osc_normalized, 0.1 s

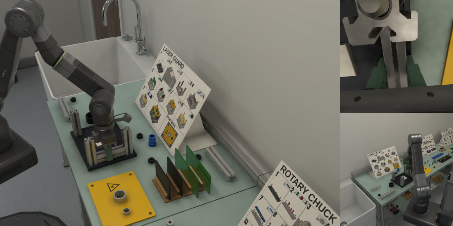R 310 -409 915, 0 0 -100, -34 -94 0, 30. Base. Camera -377 -1413 1923, 59 58 -57, 70 -72 -1

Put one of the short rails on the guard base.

[-0.001, -0.001, -0.017, 0.000, 0.000, 0.000, 1.00, 0.000, 0.000, 0.000]
